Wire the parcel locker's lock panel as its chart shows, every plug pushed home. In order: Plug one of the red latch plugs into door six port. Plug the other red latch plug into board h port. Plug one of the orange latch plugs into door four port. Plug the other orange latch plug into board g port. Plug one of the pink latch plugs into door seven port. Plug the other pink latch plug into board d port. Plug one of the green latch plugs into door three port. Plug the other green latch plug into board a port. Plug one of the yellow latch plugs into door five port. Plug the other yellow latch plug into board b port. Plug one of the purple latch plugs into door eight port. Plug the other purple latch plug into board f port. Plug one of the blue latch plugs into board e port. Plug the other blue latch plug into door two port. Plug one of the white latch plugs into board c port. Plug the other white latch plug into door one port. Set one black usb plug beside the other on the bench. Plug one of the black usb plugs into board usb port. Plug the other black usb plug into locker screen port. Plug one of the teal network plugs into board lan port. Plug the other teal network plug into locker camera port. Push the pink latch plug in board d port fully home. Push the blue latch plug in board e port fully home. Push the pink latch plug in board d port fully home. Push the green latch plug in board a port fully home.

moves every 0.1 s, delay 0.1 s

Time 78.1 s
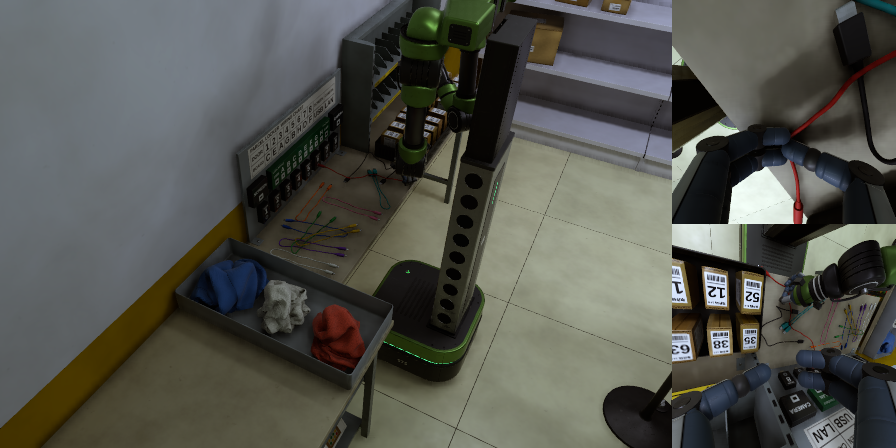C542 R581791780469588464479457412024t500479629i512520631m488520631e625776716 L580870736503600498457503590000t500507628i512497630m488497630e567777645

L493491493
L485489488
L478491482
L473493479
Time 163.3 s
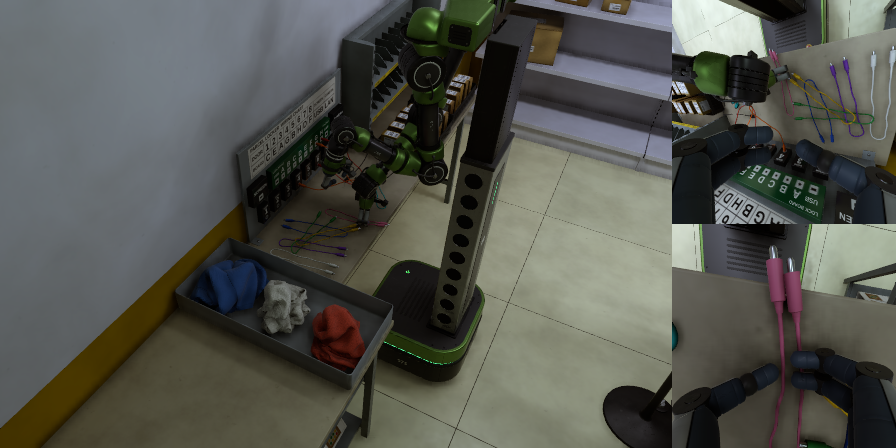C542 R533869671497600497475496403009t500487629i512514630m488513630e586768704 L505791638513588546437543435022t500520629i512481630m488481631e582776637

Rt500504501
Rt500504501m500495500
Rt500504501m500495500
R502504502t500504501i500501502m500495500
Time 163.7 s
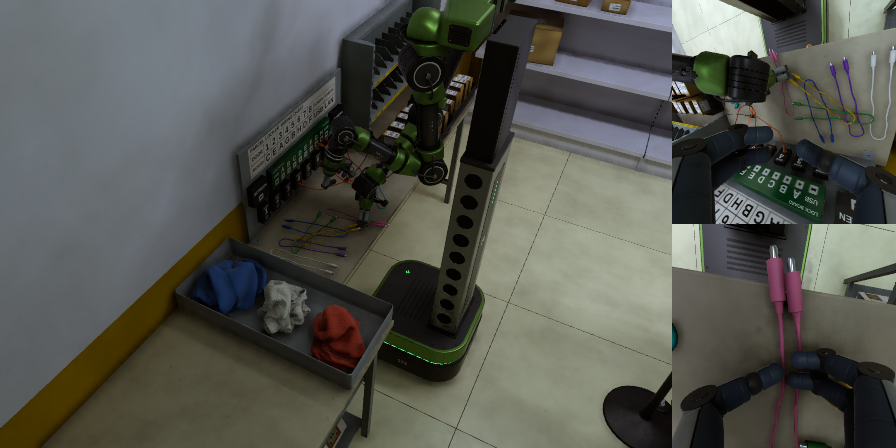C542 R533869671497600497475496403001t500493628i512515629m488508631e586768704 L505791638513588546437543435022t500520629i512481630m488481631e582776637

Rt500504501m500495500
Rt500504501m500495500
Rt500501500i500500501m500497499
Rt500505497i500496500m500494497
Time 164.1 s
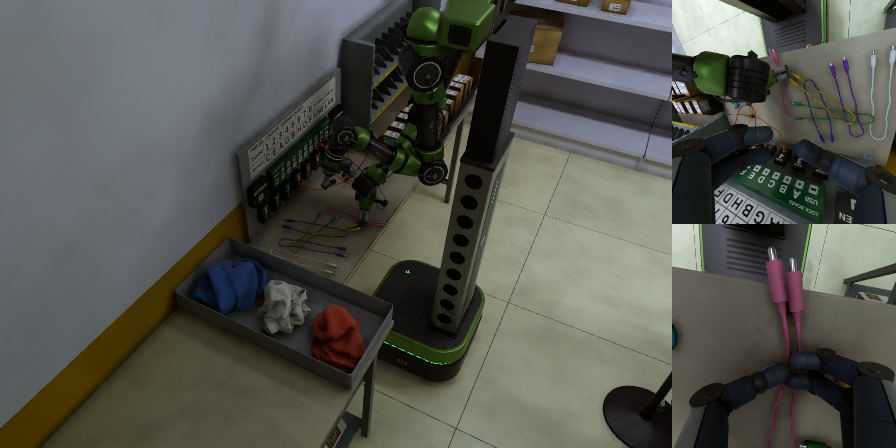C542 R533869671497600497475496403000t500497629i512515629m488507632e586768704 L505791638513588546437543435022t500520629i512481630m488481631e582776637

Rt500508494i500493498m500491495
Rt500509493m500490494
Ri500493498
hold
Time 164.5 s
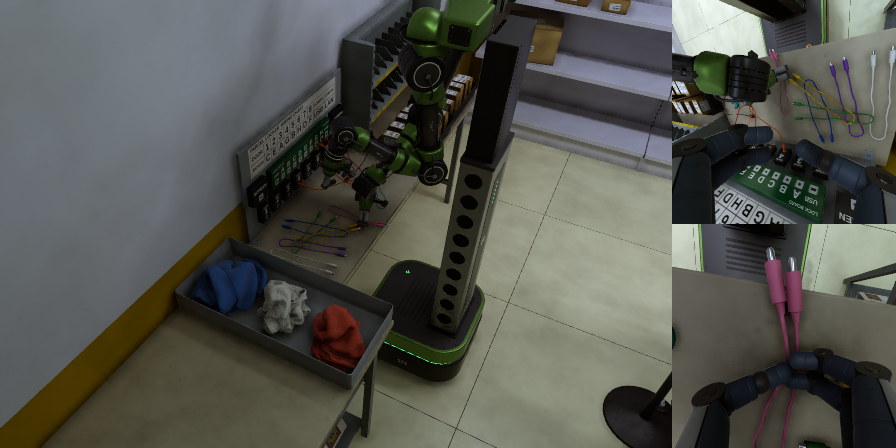C542 R533870671497600497475496403000t500498628i512512628m488506630e586768704 L505791638513588546437543435022t500520629i512481630m488481631e582776637

hold
hold
R502501503
R501498503
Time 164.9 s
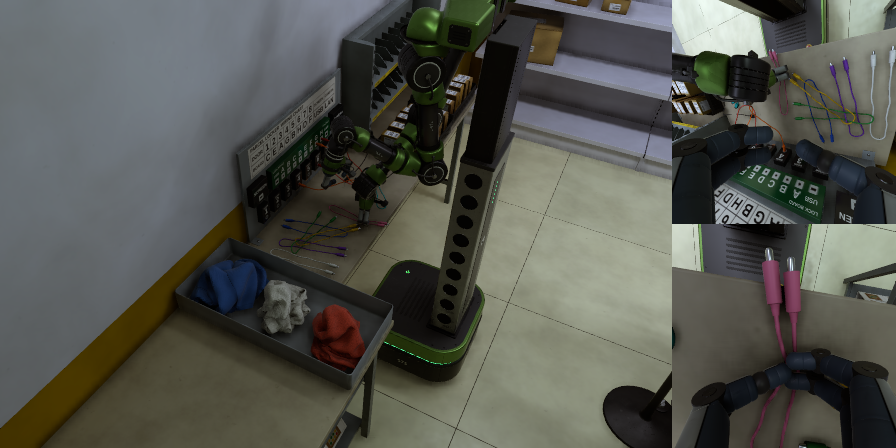C542 R533870671497600497475496403000t500498628i512511627m488506630e586768704 L505791638513588546437543435022t500520629i512481630m488481631e582776637

R499494508
R496491514
R492490524
R489492533
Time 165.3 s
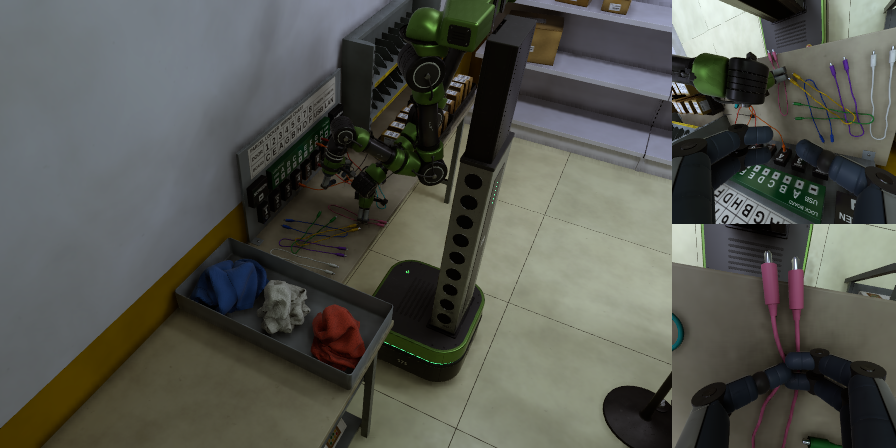C542 R532868674498600497475496403000t500498628i512510628m488506630e587770707 L504791638513588546437543435022t500520629i512481630m488481631e582776637

R486496539
R486500540
R487504534
R491507527m500490495
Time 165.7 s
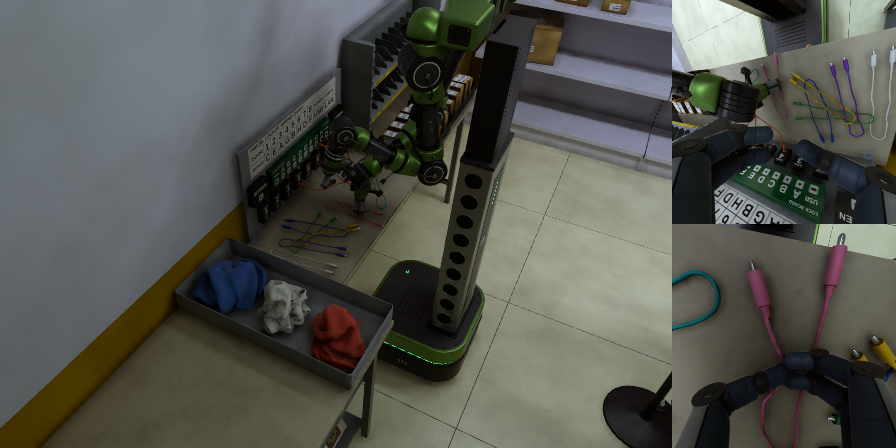C542 R526867687498600497475496403000t500498628i512510628m488506630e588771713 L504791638513588546437543435022t500520629i512481630m488481631e582776637

R495507517
hold
hold
hold
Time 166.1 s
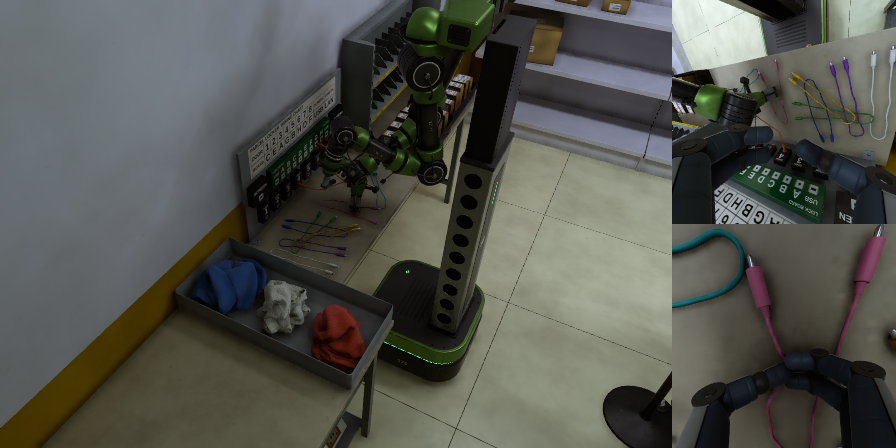C542 R525869691498600497475497403000t500498628i512509628m488506631e588771714 L504791638513588546437543435022t500520629i512481630m488481631e582776637

hold
hold
Rt500507495m500491495
Rt500498499i500504501m500499498
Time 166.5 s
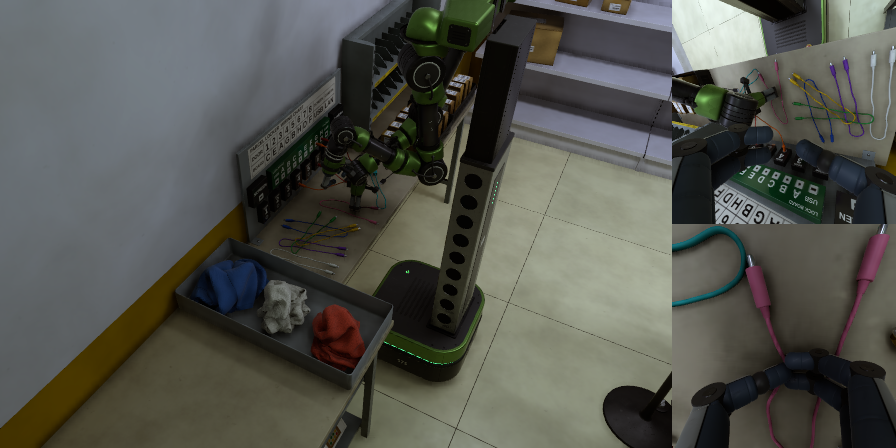C542 R525869692498600497475497403000t500498628i512509628m488506631e588771714 L504791638513588546437543435022t500520629i512481630m488481631e582776637

Rt500483501i500514502m500513500
Rt500473502i500520503m500522500
Ri500517502m500522501
Rt500484501
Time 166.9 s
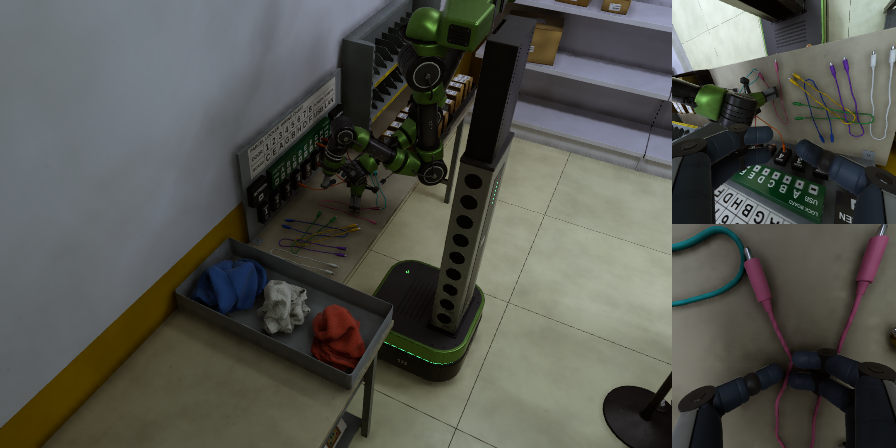C542 R525869692498600497475497403024t500480629i512523630m488519630e588771714 L504791638513588546437543435022t500520629i512481630m488481631e582776637

Rt500492500m500507500
Rt500494500
hold
Rt500497500
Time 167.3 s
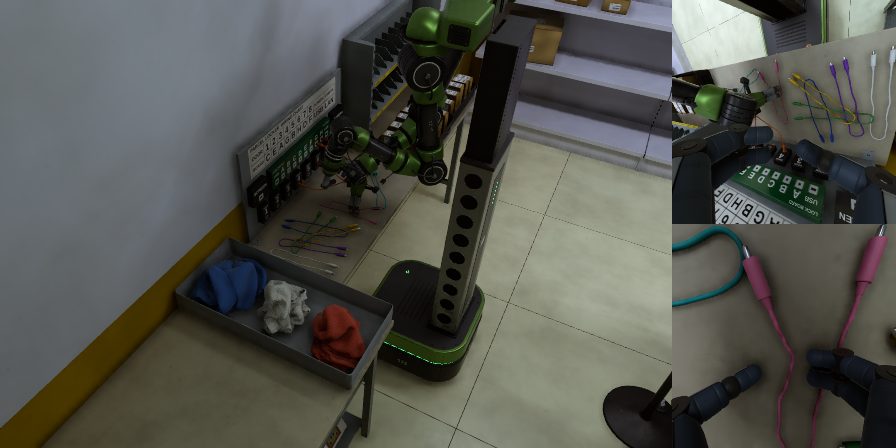C542 R525869691498600497475497403044t500469629i512530631m488529631e588771714 L504791638513588546437543435022t500520629i512481630m488481631e582776637

R502498500
R502494500
R501489500t500501500
R501482500t500502500
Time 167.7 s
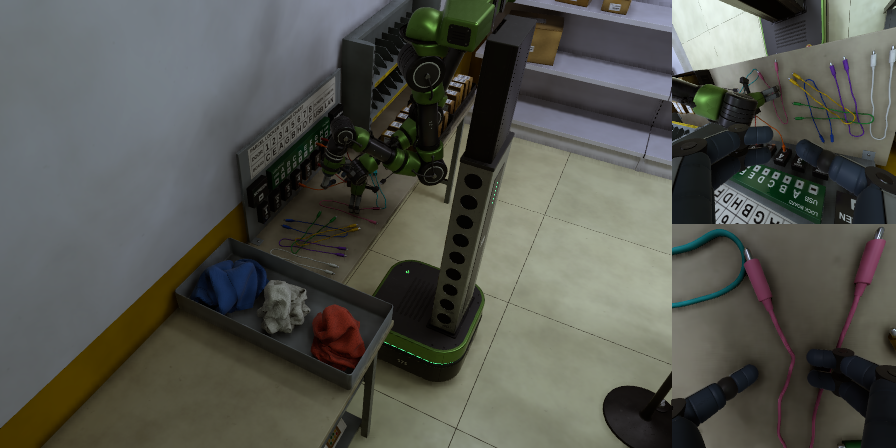C542 R525867691498600497475497403046t500467629i512530631m488530631e589772714 L504791638513588546437543435022t500520629i512481630m488481631e582776637

R501477501
R501474501
R501476500
R501483500
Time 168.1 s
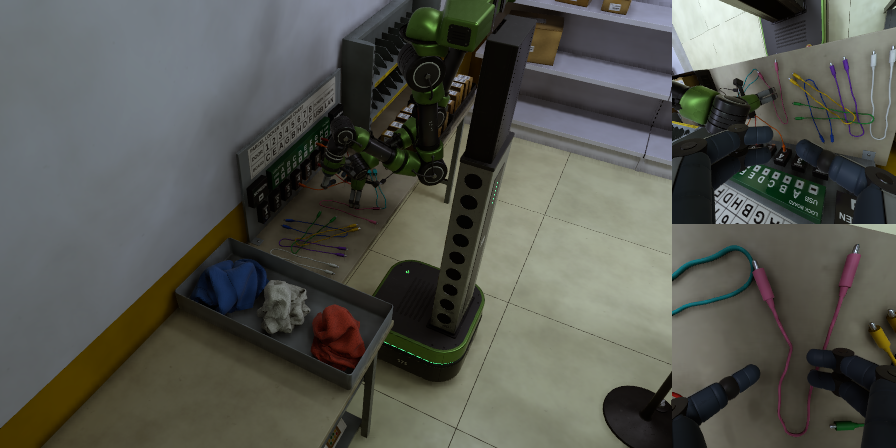C542 R525860692497600497475496403044t500468629i512530631m488530631e592773716 L504791638513588546437543435022t500520629i512481630m488481631e582776637

hold
hold
R501498500
hold
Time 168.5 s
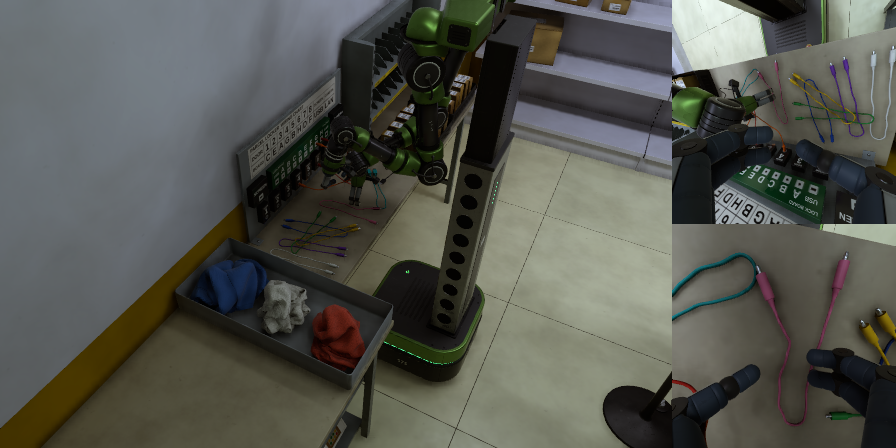C542 R525858691498600497475497403044t500468629i512530631m488530631e593773717 L504791638513588546437543435022t500520629i512481630m488481631e582776637

Rt500501500i500499500m500499500
R502494499500501501500t500509500i500491500m500491500
R503486498499501502500t500502500i500499500m500499500
R506483495496506508500t500505498i500496499m500496499
R508487493492512515500t500505500i500495500m500495500
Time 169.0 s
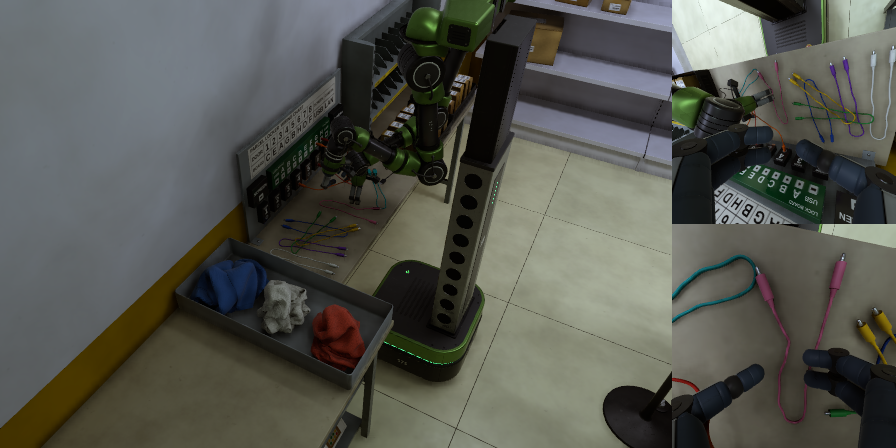C542 R525854691495600496473495404036t500473629i512526631m488526631e595774718 L504791638513588546437543435022t500520629i512481630m488481631e582776637

R512493491487521522500t500505500i500495500m500495500
R513497489484529526500i500495500m500495500
R513498488482535525500t500501500i500499500m500499500
R513499488480540523500t500506497i500496498m500496498
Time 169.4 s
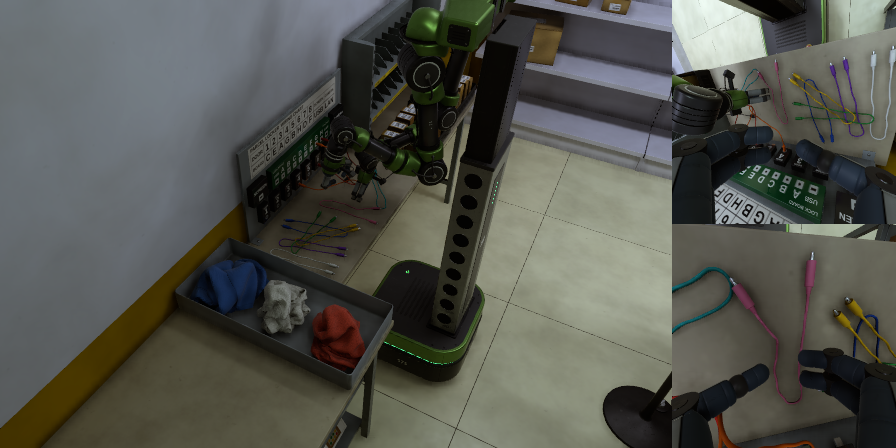C542 R528853687470595487455474414026t500478629i512521630m488521630e609777726 L505791638513588546437543435022t500520629i512481630m488481631e582776637

R512500488480543519500t500502500i500498500m500498500
R511501489479545516500t500503499i500497499m500497499
R509501489479546512500t500498502i500501501m500501501
R509501489479547509500t500499502i500500501m500500501
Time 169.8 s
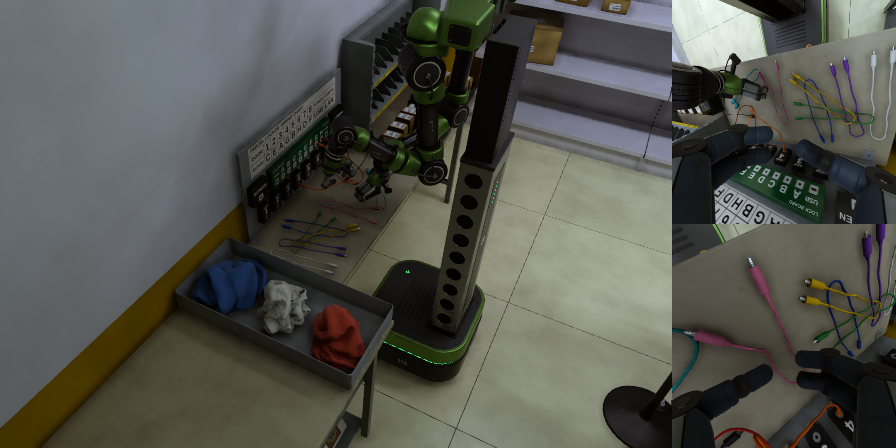C542 R531853683444582489431446452021t500481628i512518630m488518630e618778731 L505791638513588546437543435022t500520629i512481630m488481631e582776637

R509501490480548505500t500499501
R508501490480548502500
R507501490480548500500
R507502490480548497500
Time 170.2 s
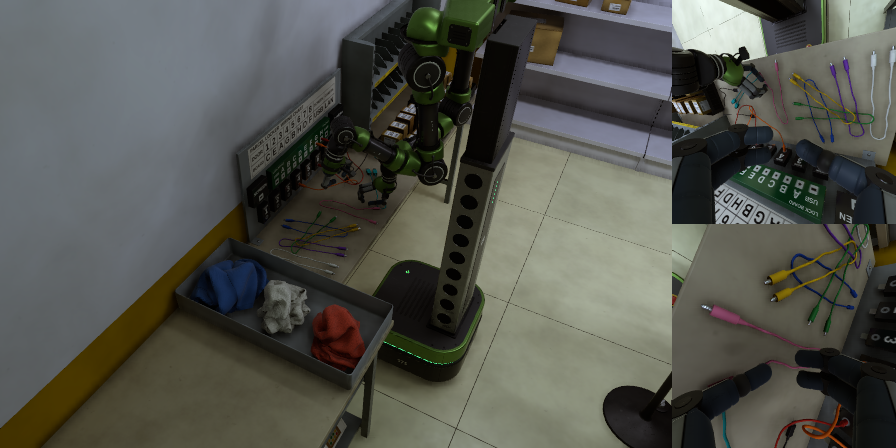C542 R533853680437577504423437507022t500480629i512519631m488519631e619778732 L505791638513588546437543435022t500520629i512481630m488481631e582776637

R506501490480547495500
R506501491480547493500
R505500491481547492500
R505500491481547490500
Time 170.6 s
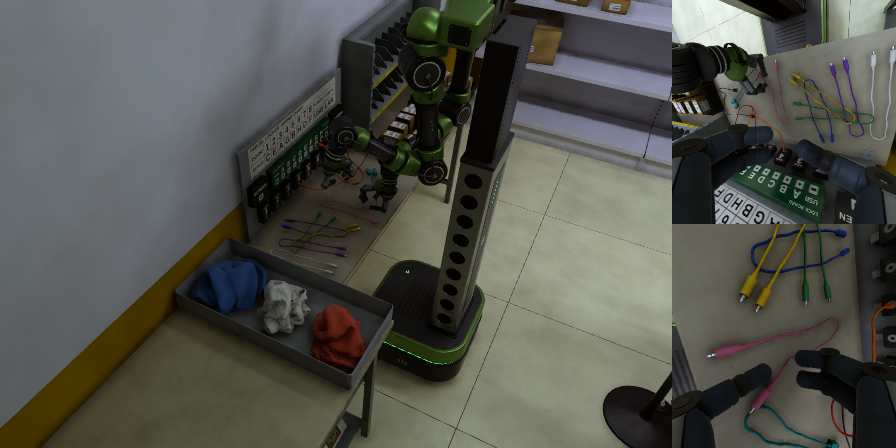C542 R535854677447583518438448559022t500480629i512519631m488519631e618778731 L505791638513588546437543435022t500520629i512481630m488481631e582776637

R505500491481547488500
R504501492481546486500
R504501492481546485500
R504501492482545483500
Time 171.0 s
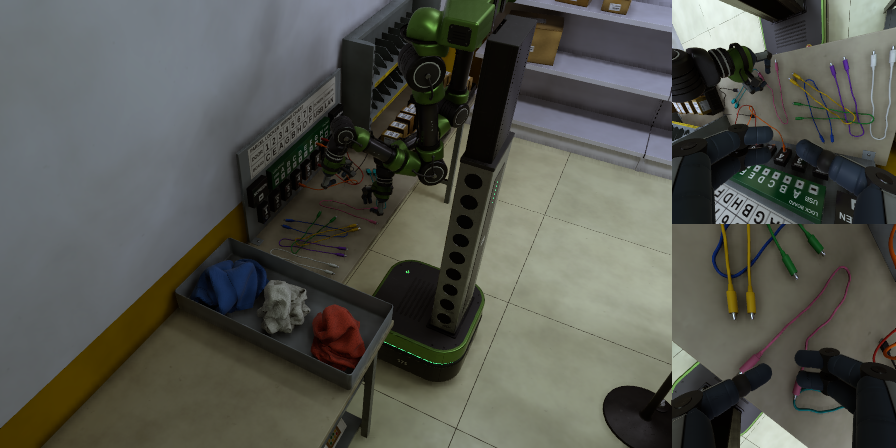C542 R536854674470593521474471592022t500480629i512519631m488519631e615778729 L505791638513588546437543435022t500520629i512481630m488481631e582776637

R505501492482545482500
R505502492483544481500
R504503492484540482500
R504504493486536482500
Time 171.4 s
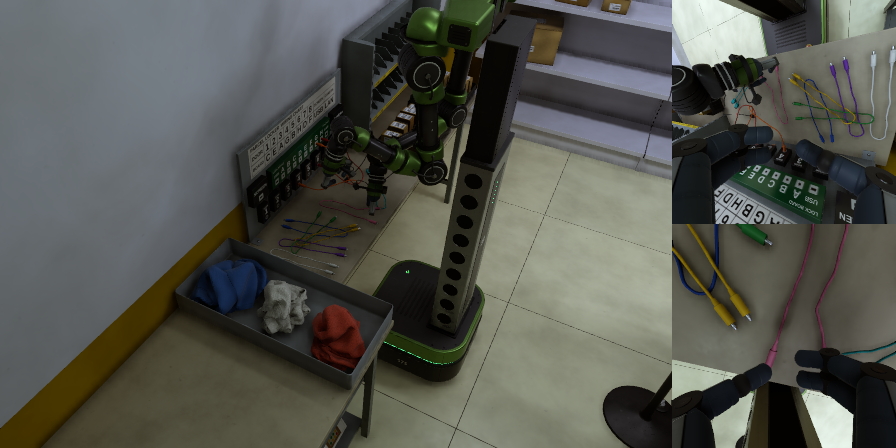C542 R538855672499600510520491598022t500480629i512519631m488519631e613778728 L505791638513588546437543435022t500520629i512481630m488481631e582776637

R504507494489527486500
R504511495493518490500
R504512497496510495500
hold
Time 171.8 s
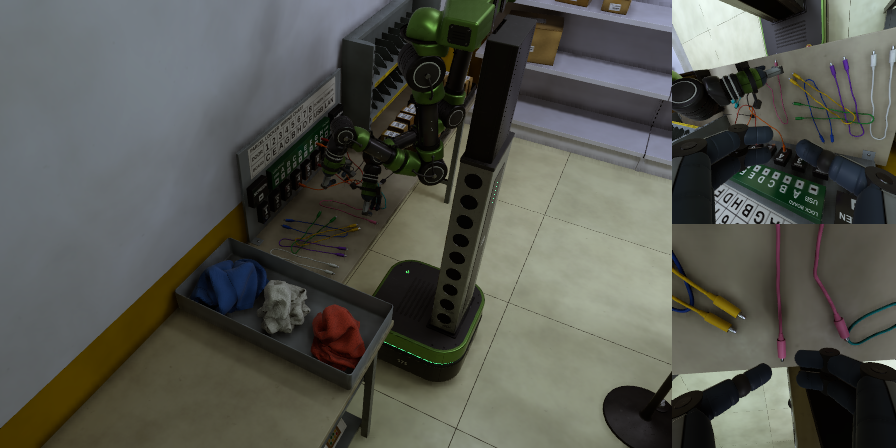C542 R540858669516599496547496588022t500480629i512519631m488519631e611778728 L505791638513588546437543435022t500520629i512481630m488481631e582776637

hold
hold
R501500500
hold
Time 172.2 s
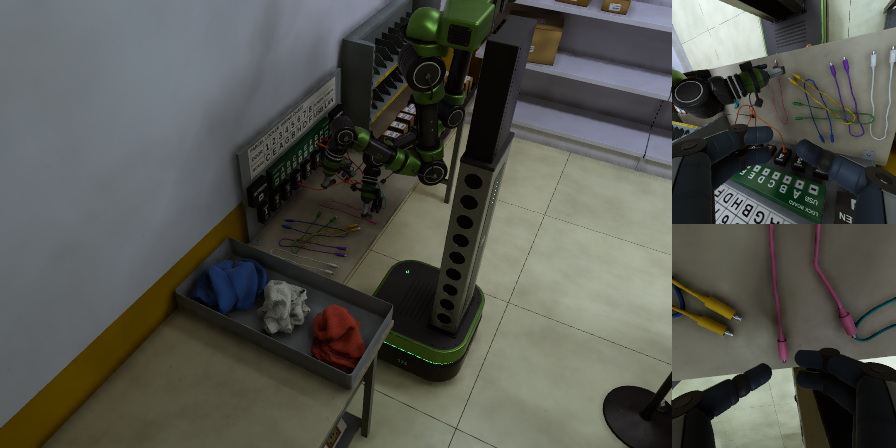C542 R540859669516598494549497587022t500480629i512519631m488519631e611778728 L505791638513588546437543435022t500520629i512481630m488481631e582776637

R501502500
R501509500
R502517501
R502521501
R502522501
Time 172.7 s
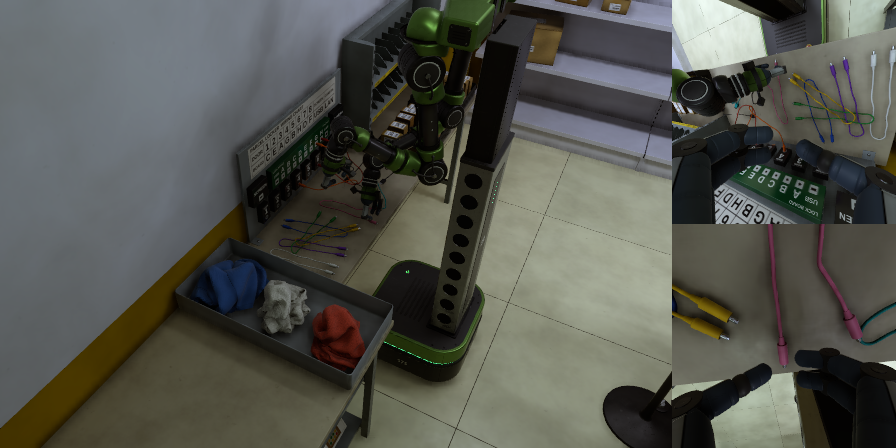C542 R540864669517598495549497587022t500480629i512519631m488519631e610778727 L505791638513588546437543435022t500520629i512481630m488481631e582776637

R502520501500500500500
R502517501
R501512501
R501508500
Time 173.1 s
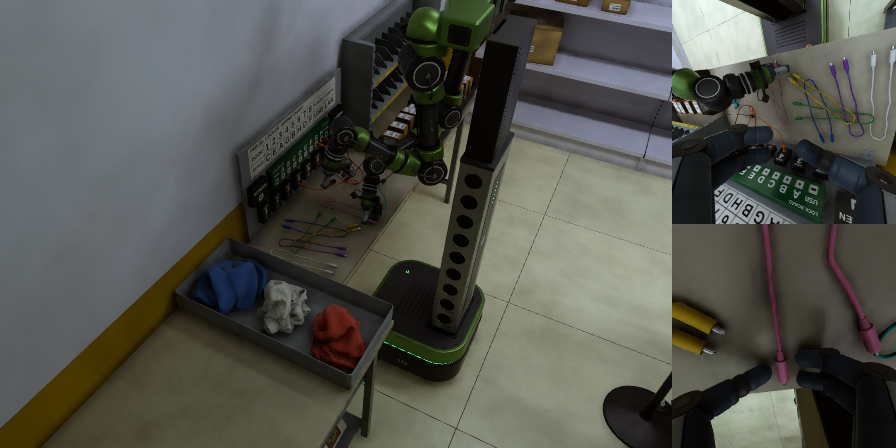C542 R540869669517598494549497587021t500481628i512519630m488519631e608777726 L505791638513588546437543435022t500520629i512481630m488481631e582776637

R501506501i500499500m500499500
Rt500503502i500496501m500495500
Rt500503502
Ri500496501m500495500
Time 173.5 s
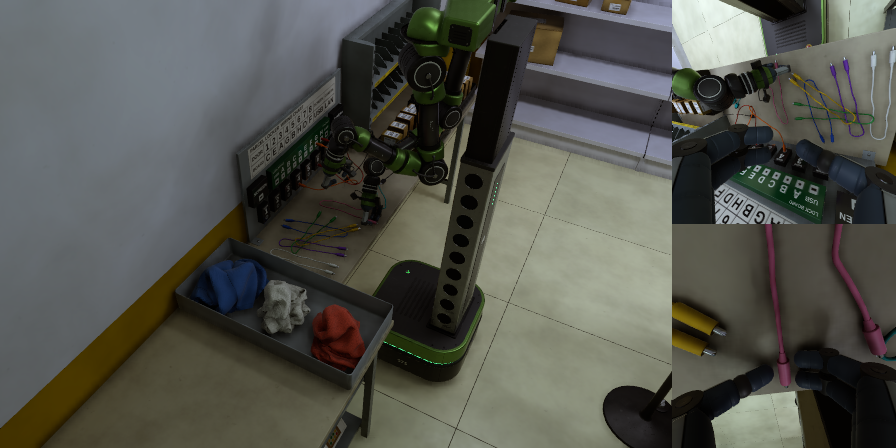C542 R540869669516599494549497587016t500483628i512516630m488516631e608777726 L505791638513588546437543435022t500520629i512481630m488481631e582776637

Rt500503502i500496501m500495500
Rt500503502i500496501m500495500
Rt500503502i500496501m500495500
Rt500503502i500496501m500495500
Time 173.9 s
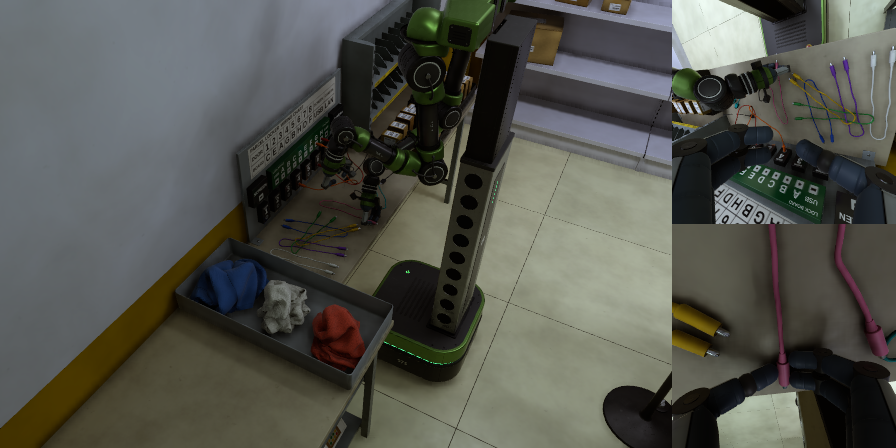C542 R540869669516599494549498587008t500487628i512512630m488511631e608777726 L505791638513588546437543435022t500520629i512481630m488481631e582776637

Rt500501500i500499500m500498499
Rt500505497i500496498m500495496
Rt500509494i500493496m500492494
Rt500510494
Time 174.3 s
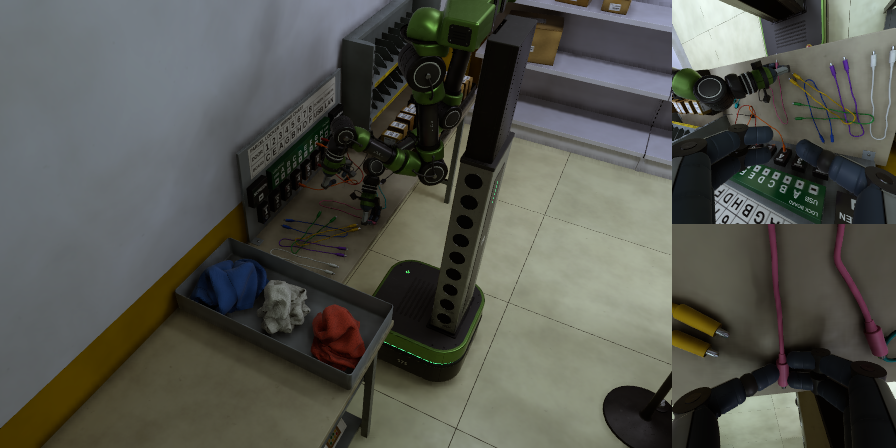C542 R540870669516599494549497587005t500488627i512511629m488509630e608777726 L505791638513588546437543435022t500520629i512481630m488481631e582776637

Rm500492496
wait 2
R502502501
R501500501
R501498500
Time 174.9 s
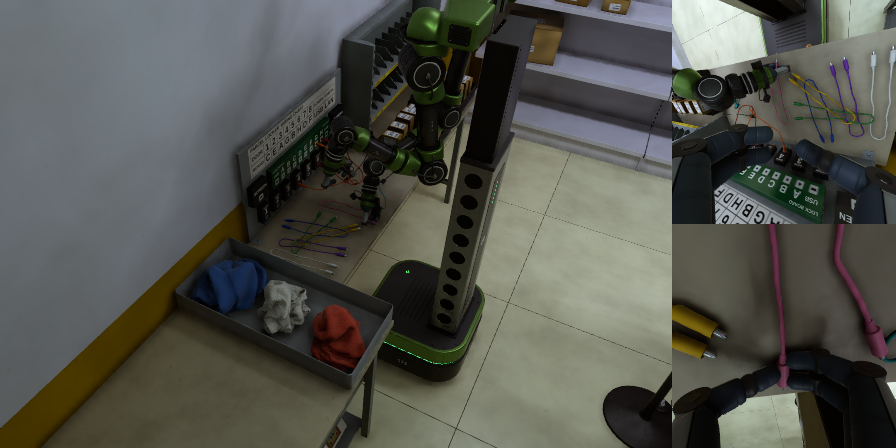C542 R540870669516599495549497587004t500489626i512510628m488509630e607777725 L505791638513588546437543435022t500520629i512481630m488481631e582776637

R501497500
R501494500
R501491500t500504499i500495498m500494497
R501492500
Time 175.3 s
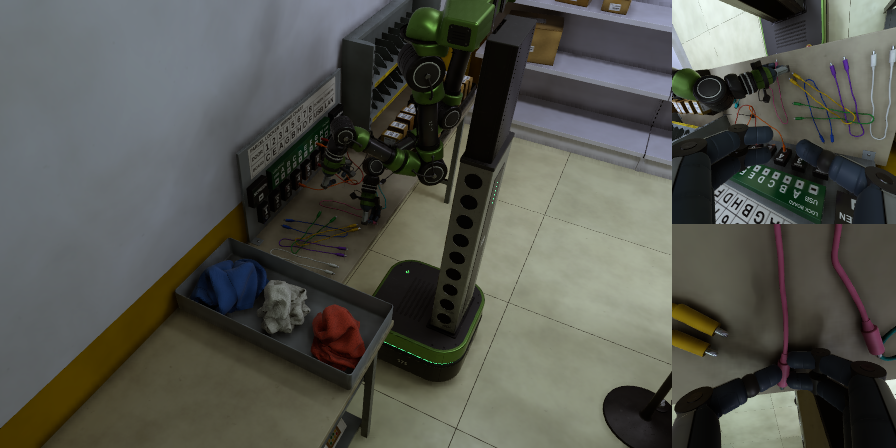C542 R540868669517598495549497587004t500489626i512511630m488509631e608777726 L504791638513588546437543435022t500520629i512481630m488481631e582776637

Rm500494496
Rt500505498i500494497
hold
hold
R499490500
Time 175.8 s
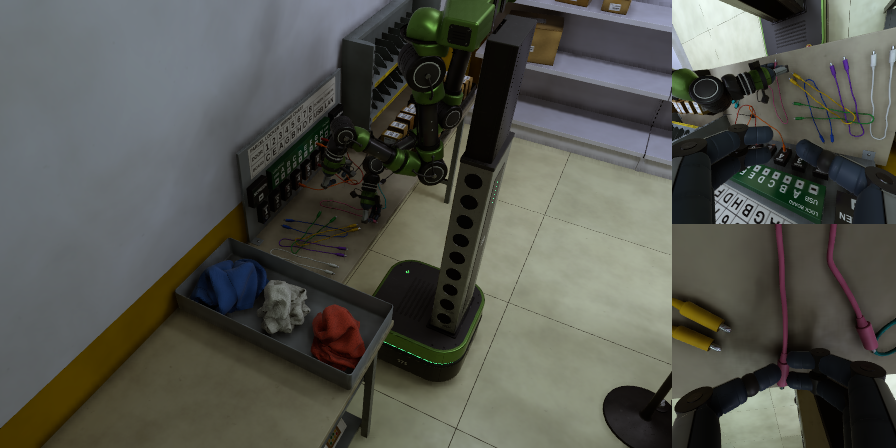C542 R540867669517598495549497587004t500489627i512511630m488509631e608777726 L505791638513588546437543435022t500520629i512481630m488481631e582776637

R497479500500499501500
R494465500500496505500
R492455500500492511500
R491446500501485519500
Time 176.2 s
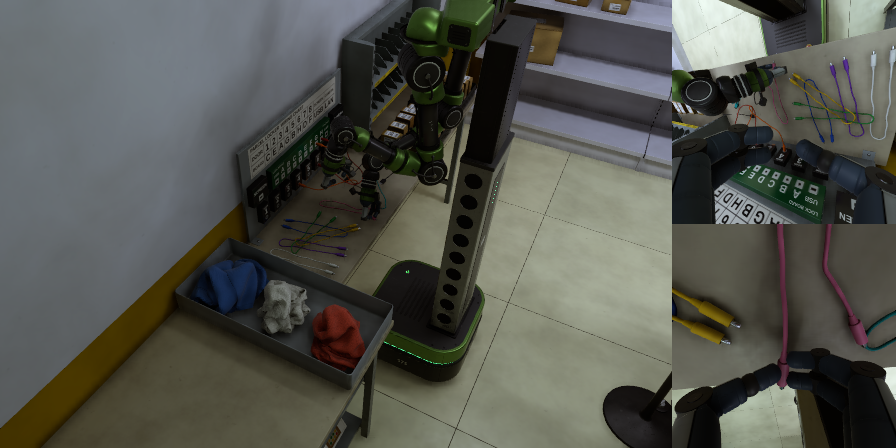C542 R538860669514599495547498588004t500489627i512511630m488509631e612778728 L504791638513588546437543435022t500520629i512481630m488481631e582776637

R491440499503479527500t500506497i500493496m500493495
R492438499506474531500t500508497i500492496m500492495
R492438500508472533500t500509496i500491495m500491495
R492440501510471533500
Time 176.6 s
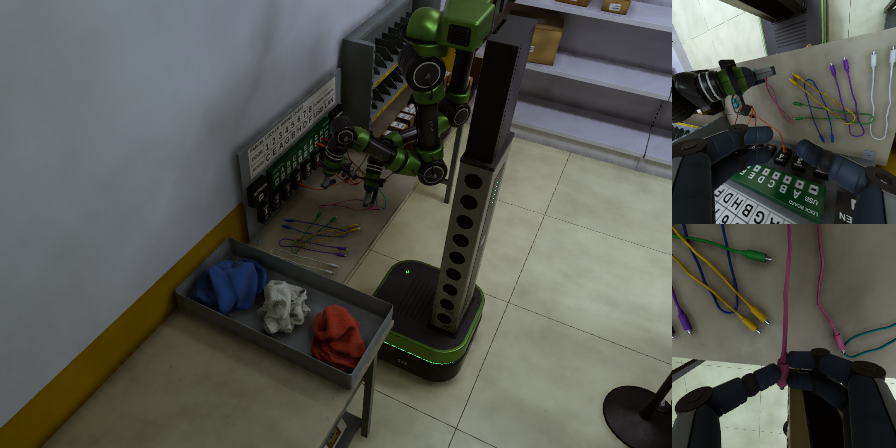C542 R534841669485599499524505597004t500489627i512511630m488509631e621778733 L505791638513588546437543435022t500520629i512481630m488481631e582776637

R493442503512471533500m500490494
R496444507514471532500t500507496
R499446512516472531500
R507453523519472529500
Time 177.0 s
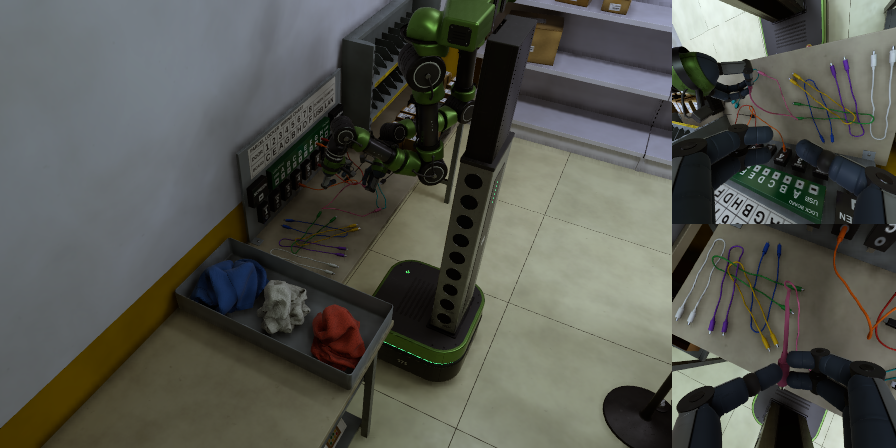C542 R531821670450587500491494599003t500490627i512511630m488509631e628777739 L505791638513588546437543435022t500520629i512481630m488481631e582776637

R515462533523472527500
R522475542526473524500
R527485547529473521500
R528493551531473518500
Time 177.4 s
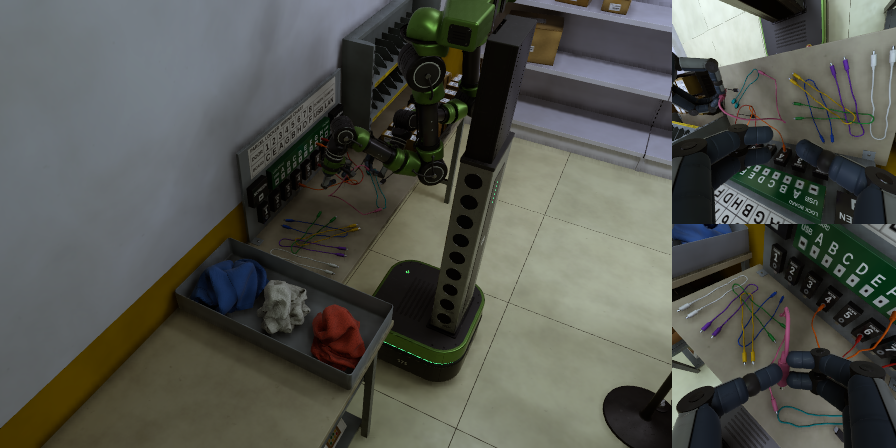C542 R535809681426568500467463587003t500490627i512511630m488509631e641773748 L505791638513588546437543435022t500520629i512481630m488481631e582776637

R528497553533473515500
R525500557535474512500
R521501561537476510500
R513501567539478507500i500490494
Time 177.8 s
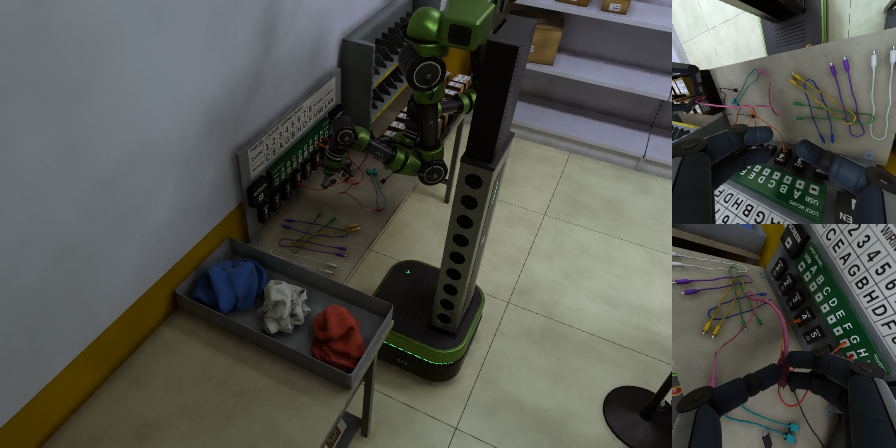C542 R543808699416554499454430554003t500490627i512511630m488509631e657766755 L505791639513588546437543435022t500520629i512481630m488481631e582776637

R505500571540480505500t500509494i500491495
R492500574541482502500
R479500574541483499500
R462500567540481497500
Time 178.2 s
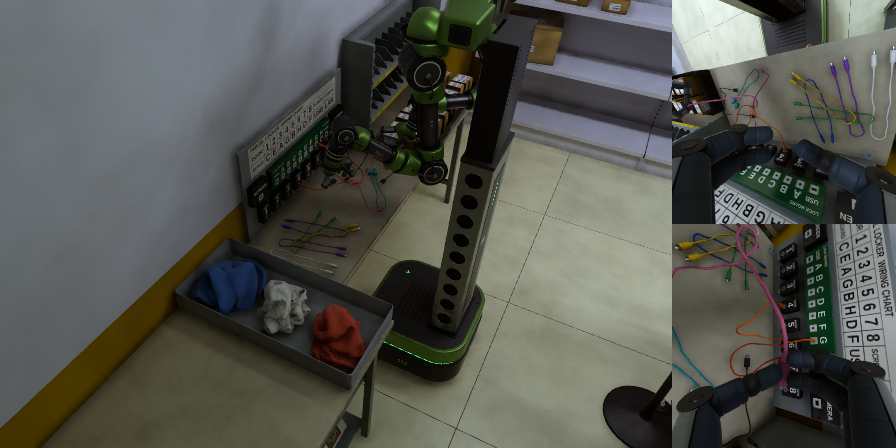C542 R544808722413549501451413506003t500490627i512511630m488509631e667763741 L505791639513588545437543435022t500520629i512481630m488481631e582776637

R447501559538479495500
R436504548535476491500
R432510538533473488500
R438523528529472482500
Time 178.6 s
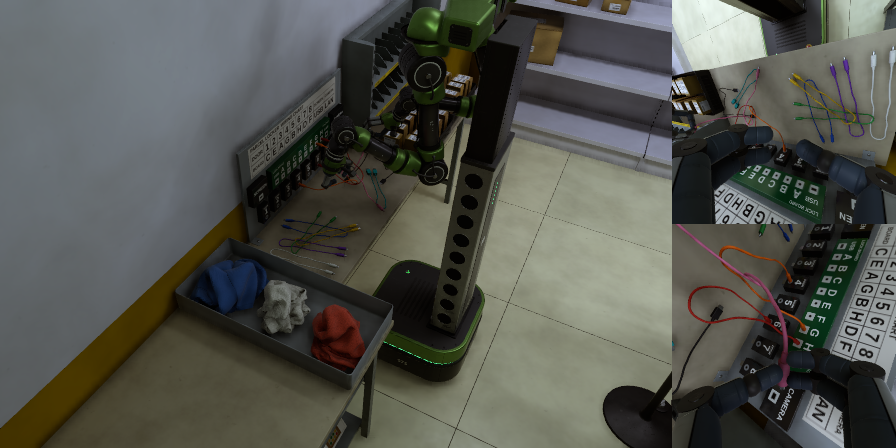C542 R528809740416554500451423458003t500490627i512511630m488509631e649773730 L505791638513588546437543435022t500520629i512481630m488481631e582776637

R448536521525472477500
R463549513521473472500
R476557508518473469500
R486563505515474466500
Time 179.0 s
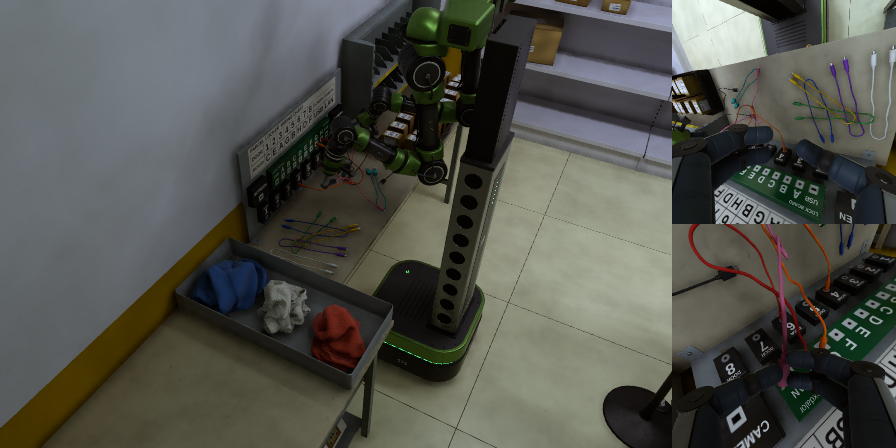C542 R512822747434574493454452425003t500490627i512511630m488509631e624778731 L505791639513588545437543435022t500520629i512481630m488481631e582776637

R490564503512476465500
R488559505508480467500
R484550507505485471500
R481535510503490480500
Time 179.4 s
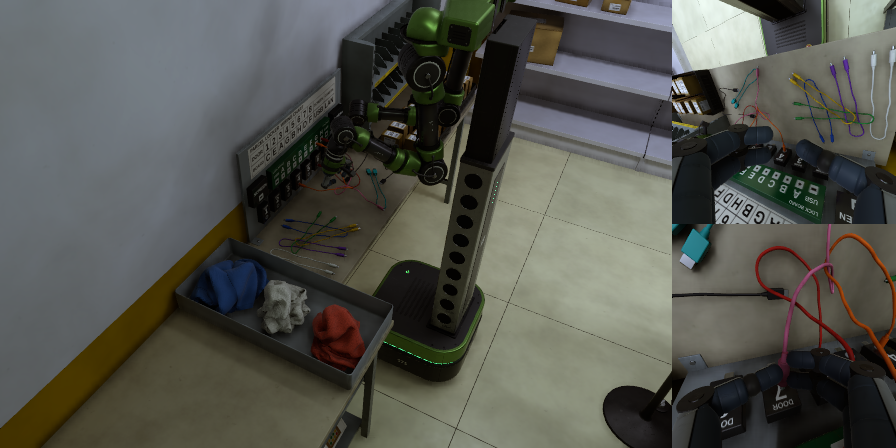C542 R508843748469594490464479409003t500490627i512511630m488509631e602777732 L505791638513588545437543435022t500520629i512481630m488481631e582776637

R480521511
R486510509
hold
Rt500505498i500493497m500493496
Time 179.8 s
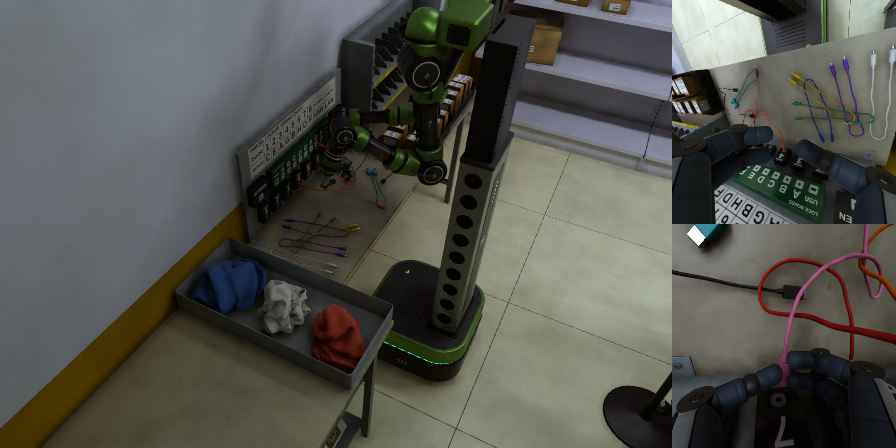C542 R502851751482598490467485407003t500490627i512511630m488509631e590774733 L504791638513588546437543435022t500520629i512481630m488481631e583776637

hold
R500499500
Rt500506497
hold
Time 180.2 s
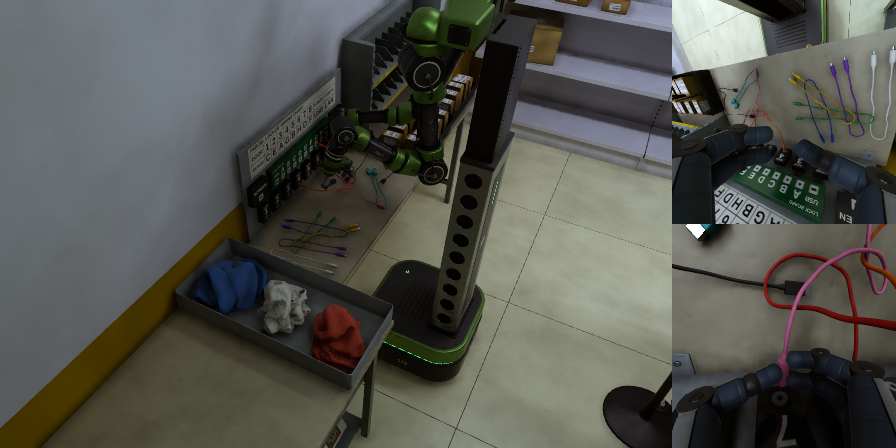C542 R502851752482598491467485407003t500490627i512511631m488509631e590774733 L505791638513588546437543435022t500520629i512481630m488481631e583776637

hold
hold
R501499499
hold
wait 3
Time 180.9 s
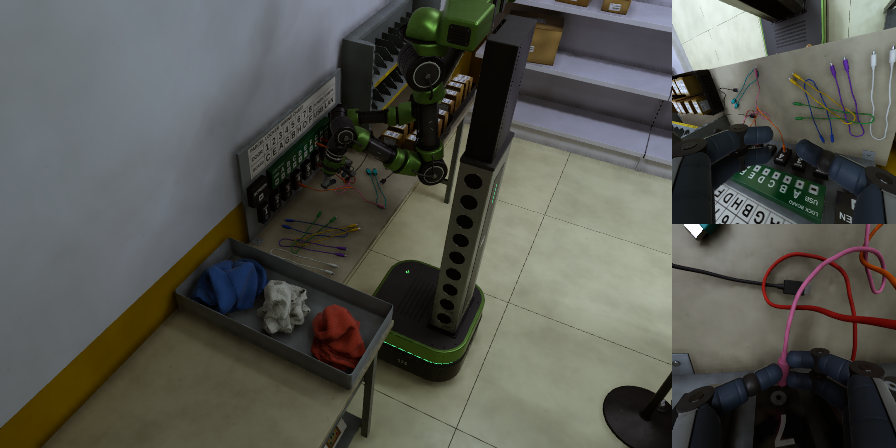C542 R502851751482598491467485407003t500490627i512511631m488509631e590774733 L505791638513588546437543435022t500520629i512481630m488481631e583776637

R499499502
R498498504500500499500
R497497505
R496498504
R496499503
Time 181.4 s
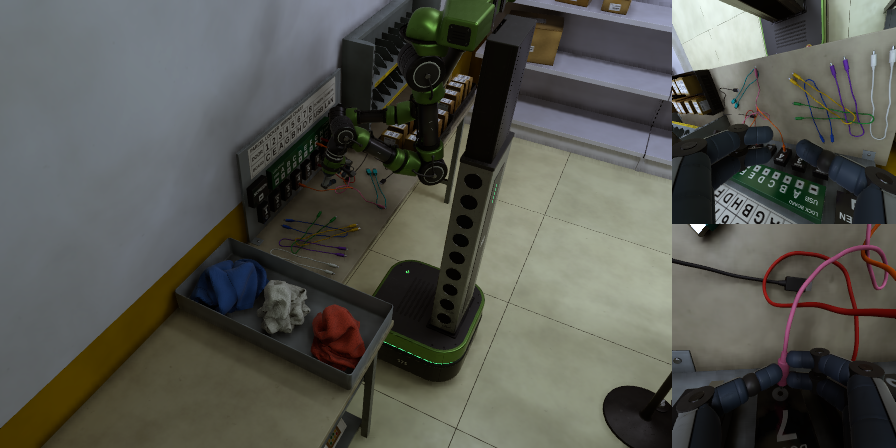C542 R500851753483598491467485407003t500490627i512511631m488509631e588773734 L505791638513588546437543435022t500520629i512481630m488481631e583776637

R495499503
R495499503
R494499504
R493499504
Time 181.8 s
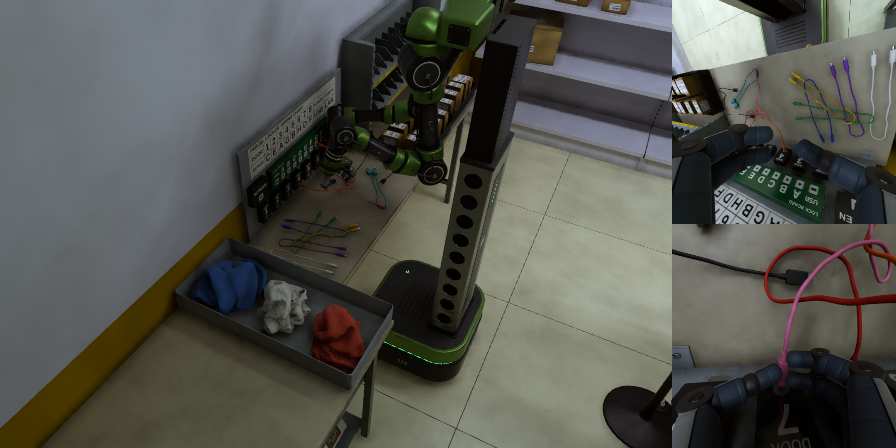C542 R499851754483598491467485407003t500490627i512511631m488509631e586772734 L505791638513588546437543435022t500520629i512481630m488481631e583776637

R492499505t500507496i500493496m500492496
R491499505t500508495i500492495m500491495
R490499506t500509494i500491494
R490498505
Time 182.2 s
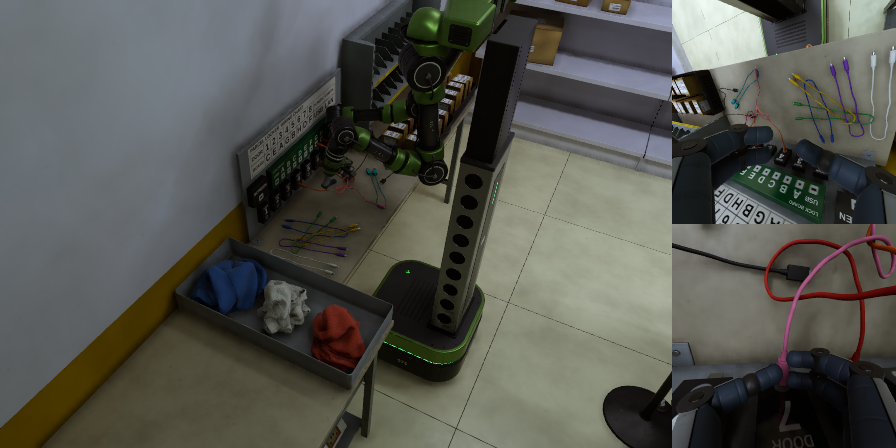C542 R498851754484598491467486407003t500490627i512511631m488509631e584772735 L505791638513588546437543435022t500520629i512481630m488481631e582776637

R490498505500501502500
R494499503
R495498502
R499498500t500509495m500490494
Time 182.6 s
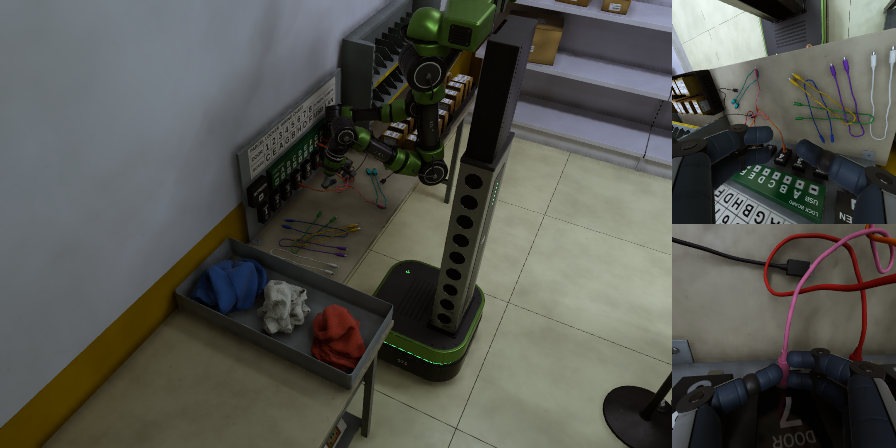C542 R497851755483598491466485407003t500490627i512511631m488509631e583771735 L505791638513588546437543435022t500520629i512481630m488481631e582776637

R502498498
hold
R501499499
hold
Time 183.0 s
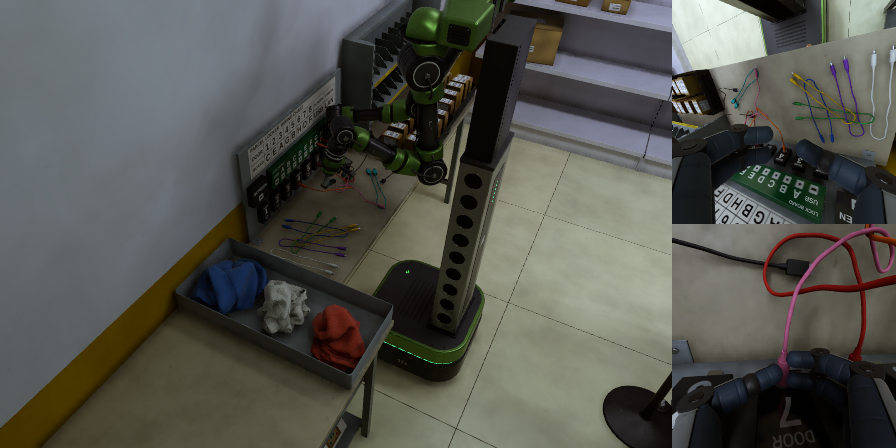C542 R497851755482598491466485407003t500490627i512511631m488509631e585772735 L504791639513588545437543435022t500520629i512481630m488481631e582776637

hold
R500499500
hold
hold
Rt500505497i500495497m500495497
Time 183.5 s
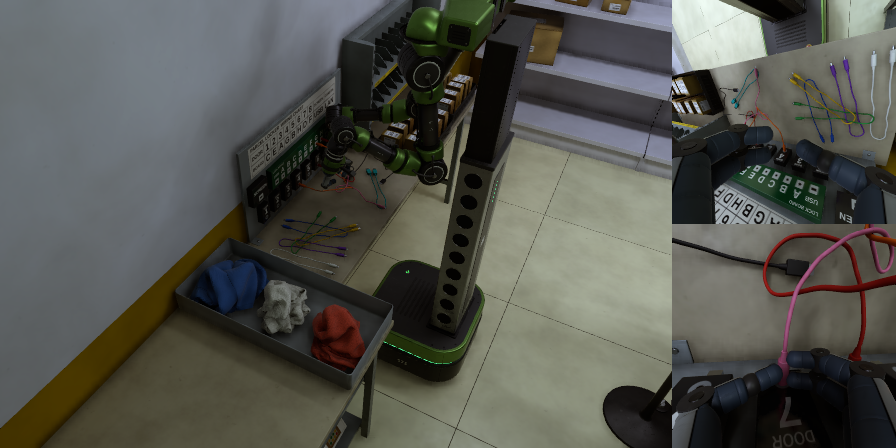C542 R497851755482598491466485407004t500489627i512511631m488509631e585772735 L505791638513588546437543435022t500520629i512481630m488481631e583776637

Rt500499500i500499500m500499500
Rt500498500i500502500m500502500
Rt500497500i500503500m500503500
Rt500496500i500504500m500505500
Rt500492501i500507500m500510500
Rt500492502m500508500
